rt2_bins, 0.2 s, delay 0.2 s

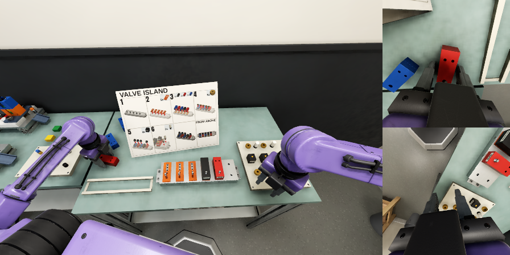R 343 -168 150, 0 0 -100, 57 82 0, 39. L 349 470 20, -1 0 -100, -100 -3 1, 50. Base. Head 14 49. Camera 126 19 607, 64 16 -75, 25 -97 0

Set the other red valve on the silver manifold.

0 128 128 128 128 128 128 150 128 128 128 128 128 128 141 128 128 128 128 128
